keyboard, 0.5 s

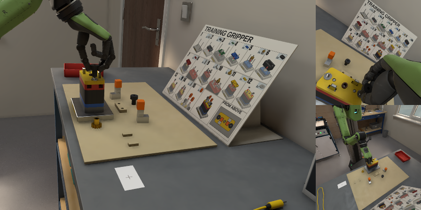R -151 183 728, 0 100 0, 95 0 31, 15, tips 14 30 124, 25 60 126, 6 61 125, -10 40 62. Base. Camera 340, 3 36 93, 100 -9 0

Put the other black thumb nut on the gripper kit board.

> r16 x15 thumb 0 1 -1 index 0 -2 0 ring 0 1 -3
